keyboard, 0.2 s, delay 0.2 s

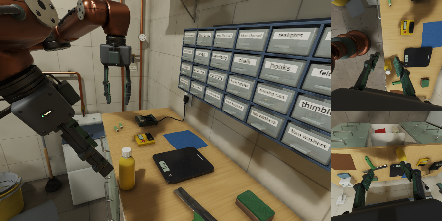R -137 244 310, 39 87 30, -62 1 78, 90. L -161 205 593, 0 100 0, 99 0 10, 52. Camera 484, 3 38 93, 100 -8 0

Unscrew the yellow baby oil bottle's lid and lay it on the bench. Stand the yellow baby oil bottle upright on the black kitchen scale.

R> a6 f30 w13 i5 q3 l5 L> d12 f10 s28 e23
